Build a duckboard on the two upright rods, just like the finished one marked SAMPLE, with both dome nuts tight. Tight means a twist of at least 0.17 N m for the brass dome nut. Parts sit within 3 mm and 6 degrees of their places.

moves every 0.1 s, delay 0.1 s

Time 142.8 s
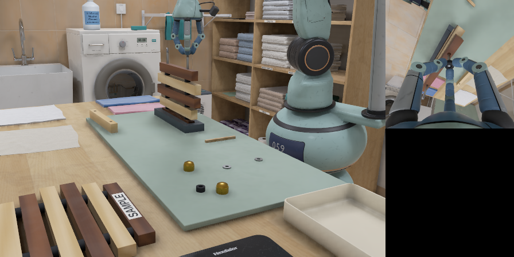C516 R495522554500600500413500451014t500485646i513507646m487508646e578435562

R501521500
R501522500
R500518500
R500514500
R500509500t500504499i494497497m506496497
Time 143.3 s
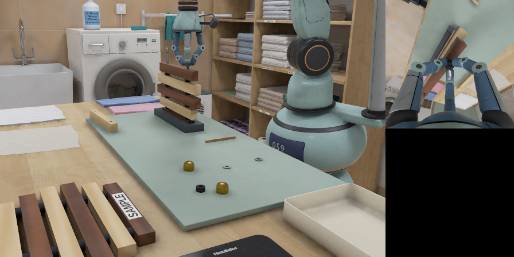C516 R495532554500600500413500451014t500485646i513507646m487508646e575435561

R500504500t500501499i498499499m502499499
Rt500499500i501501500m499501500
Rt500497500i503502500m497502500
Rt500495500i504502500m496503500
Rt500494500i506503500m494503500
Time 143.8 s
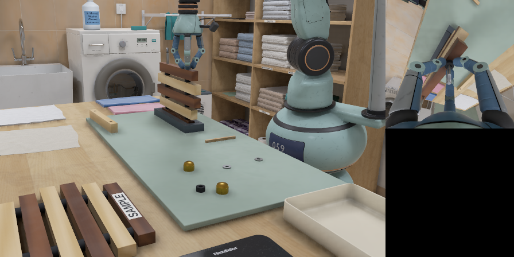C516 R495533554500600500413500451019t500482646i515508646m485509646e574435561

Rt500495500m496502500
hold
hold
hold
R500485501
R500470501
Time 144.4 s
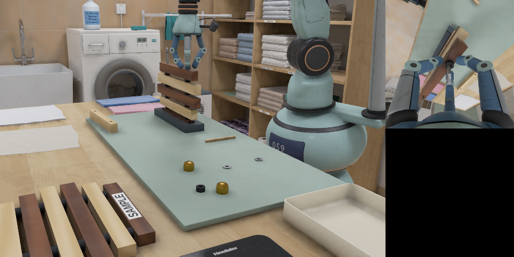C516 R495533554500600500413500451030t500477646i520511646m480511646e575435561

R501465499i500501500
R501470493
R502485475
R503500457
R503511445
